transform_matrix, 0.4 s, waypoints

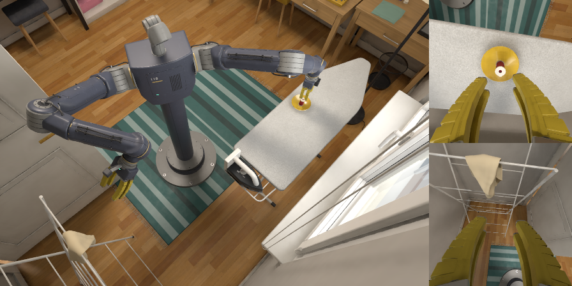R 590 -344 1283, 33 -68 -66, -90 -44 0, 57. L 248 761 998, 5 5 -100, -65 76 0, 49. Camera 1028 -40 2391, -42 12 -90, 31 95 -1
right matrix: 0.291 -0.897 0.333 0.590 -0.590 -0.443 -0.675 -0.344 0.753 0.000 -0.658 1.283; gripper: 0.057
left matrix: -0.755 -0.654 0.052 0.248 -0.652 0.757 0.051 0.761 -0.072 0.005 -0.997 0.998; gripper: 0.049

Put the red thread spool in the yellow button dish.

right matrix: 0.300 -0.891 0.342 0.590 -0.582 -0.454 -0.674 -0.343 0.756 0.003 -0.655 1.284; gripper: 0.055
left matrix: -0.755 -0.654 0.046 0.241 -0.653 0.756 0.042 0.737 -0.062 0.002 -0.998 1.078
